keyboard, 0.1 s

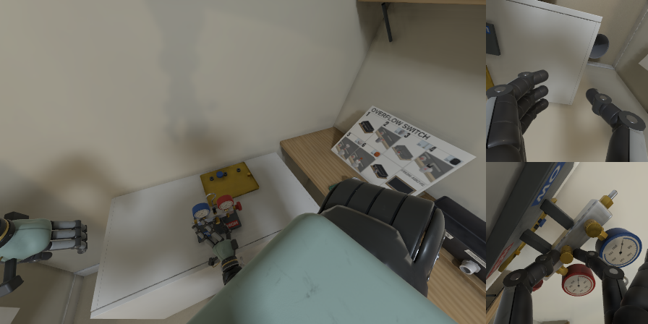R -105 672 293, -37 0 93, -65 -72 -26, 16, tips 0 -18 145, 23 103 129, 0 15 147, -23 102 130. L -449 440 128, -9 98 17, -88 0 -48, 52, tips 0 36 145, 23 -34 147, 0 -34 147, -23 -34 147. Base. Head -40 46. Camera 758, 0 72 70, 100 0 0

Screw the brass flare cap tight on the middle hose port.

R> j1 x16 thumb 0 5 -2 index 0 -2 2 middle 0 -7 -4 ring 0 -3 3
